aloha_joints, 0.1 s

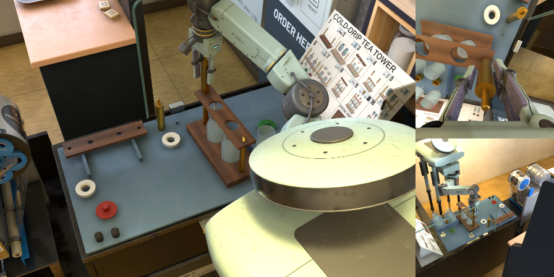R joints 55 111 -72 71 -75 113 -76, 760 -161 243, 0 0 -100, 99 15 0, 33. Torso joints 619. Base. Camera -127 382 1111, 57 -35 -74, -53 -85 0
[0.959, 1.940, -1.251, 1.231, -1.308, 1.977, -1.331, 0.28, 0.619, 0.000, 0.000, 0.000]

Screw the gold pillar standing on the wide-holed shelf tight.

[0.960, 1.940, -1.252, 1.230, -1.306, 1.975, -1.882, 0.28, 0.619, 0.000, 0.000, 0.000]
